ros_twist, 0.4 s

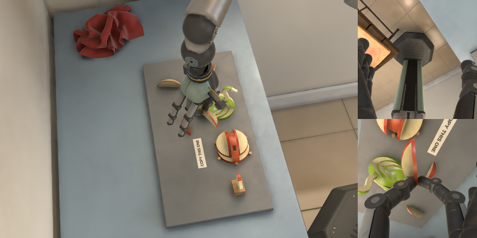R 256 -586 114, 0 0 -100, 95 -30 0, 0, tips 0 -9 144, 23 86 142, 0 7 146, -23 86 142. L 485 -19 333, 0 0 -100, 0 -100 0, 126, tips 0 76 145, 23 -74 147, 0 -74 147, -23 -74 147. Base. Camera 883 -119 1270, -41 -36 -84, -57 82 -8

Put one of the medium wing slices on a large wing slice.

right_twist: {linear: {x: -0.043, y: 0.101, z: -0.008}, angular: {x: -0.05, y: -0.09, z: -0.60}}
right_gripper: {position: 0.000}
right_thumb: {thumb_x: 0.000, thumb_y: 0.000, thumb_z: 0.000}
right_index: {index_x: 0.000, index_y: 0.000, index_z: 0.000}
right_middle: {middle_x: 0.000, middle_y: 0.000, middle_z: 0.000}
right_ring: {ring_x: 0.000, ring_y: 0.000, ring_z: 0.000}
left_twist: {linear: {x: 0.000, y: 0.000, z: 0.000}, angular: {x: 0.00, y: 0.00, z: 0.00}}
left_gripper: {position: 0.126}
left_thumb: {thumb_x: 0.000, thumb_y: 0.000, thumb_z: 0.000}
left_index: {index_x: 0.000, index_y: 0.000, index_z: 0.000}
left_middle: {middle_x: 0.000, middle_y: 0.000, middle_z: 0.000}
left_ring: {ring_x: 0.000, ring_y: 0.000, ring_z: 0.000}
cmd_vel: {linear: {x: 0.000, y: 0.000}, angular: {z: 0.000}}
